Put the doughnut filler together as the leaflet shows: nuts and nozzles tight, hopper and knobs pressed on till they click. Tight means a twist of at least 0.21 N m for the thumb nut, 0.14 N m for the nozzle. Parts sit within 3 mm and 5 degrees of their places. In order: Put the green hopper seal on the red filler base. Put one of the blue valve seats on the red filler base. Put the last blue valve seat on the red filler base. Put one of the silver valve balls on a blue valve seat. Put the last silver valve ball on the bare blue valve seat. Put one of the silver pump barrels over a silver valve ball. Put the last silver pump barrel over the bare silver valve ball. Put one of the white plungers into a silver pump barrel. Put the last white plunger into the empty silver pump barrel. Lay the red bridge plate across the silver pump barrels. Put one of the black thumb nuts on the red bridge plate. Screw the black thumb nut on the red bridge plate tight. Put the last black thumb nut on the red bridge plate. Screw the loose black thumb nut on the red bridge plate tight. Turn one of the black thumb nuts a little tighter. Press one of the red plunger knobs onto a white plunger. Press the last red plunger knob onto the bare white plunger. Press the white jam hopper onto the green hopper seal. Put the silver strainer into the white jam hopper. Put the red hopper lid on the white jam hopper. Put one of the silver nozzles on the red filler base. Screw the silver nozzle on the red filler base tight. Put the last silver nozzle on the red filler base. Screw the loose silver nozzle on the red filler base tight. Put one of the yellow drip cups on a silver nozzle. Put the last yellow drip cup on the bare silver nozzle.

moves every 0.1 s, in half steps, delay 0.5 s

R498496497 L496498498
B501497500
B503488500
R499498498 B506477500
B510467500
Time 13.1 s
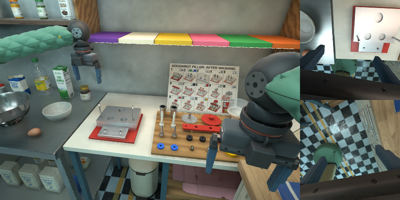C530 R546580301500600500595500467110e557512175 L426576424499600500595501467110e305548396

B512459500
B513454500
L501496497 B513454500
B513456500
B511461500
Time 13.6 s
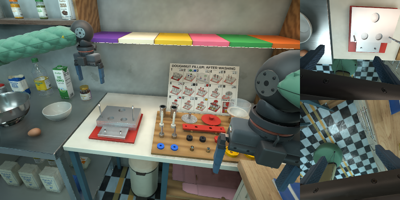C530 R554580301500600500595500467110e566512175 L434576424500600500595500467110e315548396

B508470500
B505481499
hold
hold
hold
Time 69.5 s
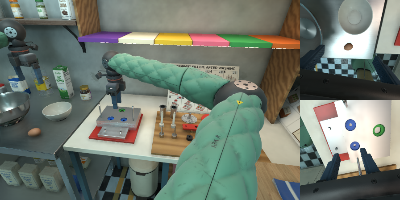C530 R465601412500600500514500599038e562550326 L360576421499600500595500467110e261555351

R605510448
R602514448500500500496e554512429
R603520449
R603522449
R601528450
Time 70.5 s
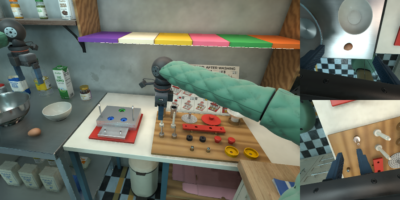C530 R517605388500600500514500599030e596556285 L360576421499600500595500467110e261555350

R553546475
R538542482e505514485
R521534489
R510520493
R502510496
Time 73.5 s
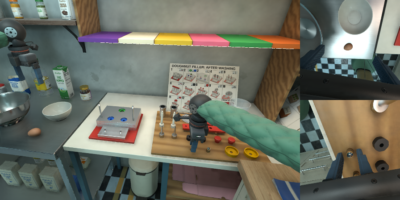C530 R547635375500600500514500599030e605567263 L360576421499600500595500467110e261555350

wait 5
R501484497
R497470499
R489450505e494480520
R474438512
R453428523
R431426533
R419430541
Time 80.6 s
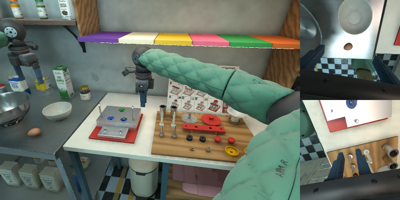C530 R498597402500600500514500599027e581550306 L360576421499600500595500467110e261555350

R601526450
R604532451e535520429
R601536453e530514433
R604540454500500500503
R599544454
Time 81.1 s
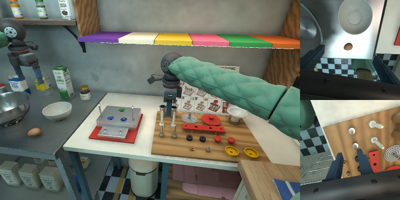C530 R525601390500600500514500599032e596554285 L360576421499600500595500467110e261555350

R592550459
R579552463499500498496
R558550472
R539544479e505512482
R521534489500500500505
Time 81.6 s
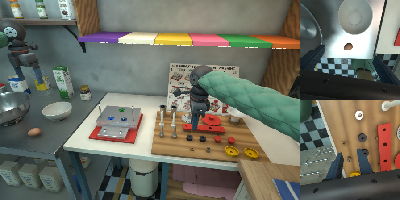C530 R551612379500600500514500599034e605559264 L360576421499600500595500467110e261555350

R510522493
R502512496
hold
R499498498
hold
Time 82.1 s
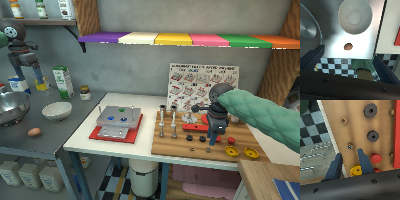C530 R565624373500600499514501599035e608563254 L360576421499600500595501467110e261555350

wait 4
R499498498
hold
R499498498
hold
hold
R499508498
R499518498
R499530498
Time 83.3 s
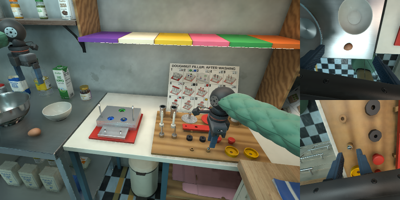C530 R565626372500600499514501599030e608563253 L360576421499600500595501467110e261555350

R499532498
R498530497
R501520497
R501510497
R501502497
hold
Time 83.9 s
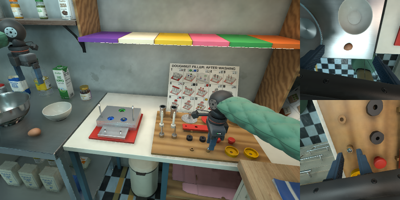C530 R565632373500600499514501599030e608566254 L360576421499600500595501467110e261555350

R501498497500500500480
hold
hold
hold
hold
R499496498502500499495
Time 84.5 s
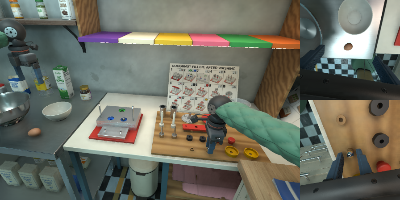C530 R565635372500600499514501599030e608567254 L360576421499600500595501467110e261555350

hold
hold
R501498497
hold
hold
R499484498
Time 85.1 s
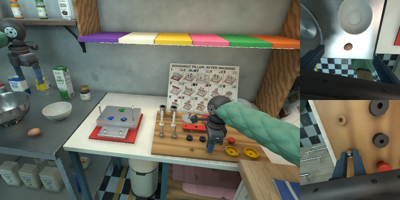C530 R565635372501600500514500599015e608567254 L360576421499600500595501467110e261555350

R497470499
R483452504501502502500
R466440510e491480534
R440430522e486474555
R421430533
R409440536497502499500
R405444538
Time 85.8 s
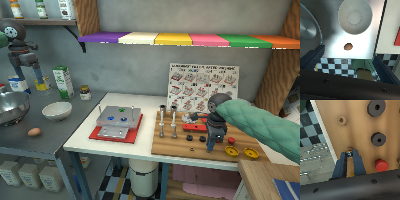C530 R563630373500600500514500599015e608566254 L360576421499600500595501467110e261555350

R401450538500502500500e465484590
R401454538e461480587 Le509500511
R398458538501502502500e458484589
R398466538500504500500e454488590
R398464541e449484591
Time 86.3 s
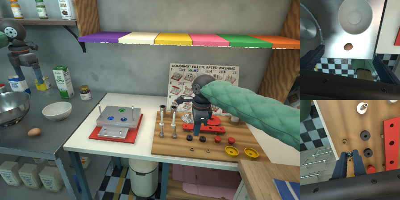C530 R544614381500600499516501599015e603560269 L360576421499600500595500467110e261555350

R395470540500502500500e445488591
R395472540501502502500e439492593
R394474538e436496589
R393480541501502502500e431494588
R393486541500502500500
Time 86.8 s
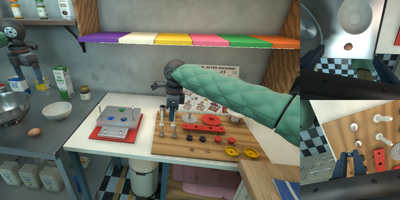C530 R517605391501600500518500598015e593554290 L360576421499600500595500467110e261555350

R390490543500502500500
R391498542500502500500
R395508540501504502500e417504578
R396514539
R398526538503502501500
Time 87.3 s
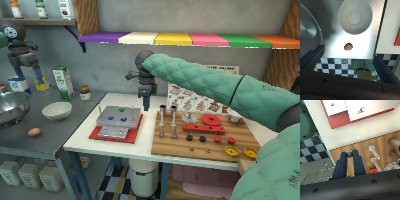C530 R490600403500600499520501598015e577551311 L360576421499600500595500467110e261555350

R406544535
R419562529e425538554
R439574521501502502500e437544543
R464570511e458542527 Le509508511
R483560504
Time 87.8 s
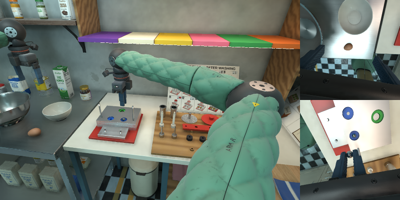C530 R462603413500600499522501598015e557552329 L360576421499600500595501467110e261555350

R496544501502500499500
R497528499
R501516497
hold
hold
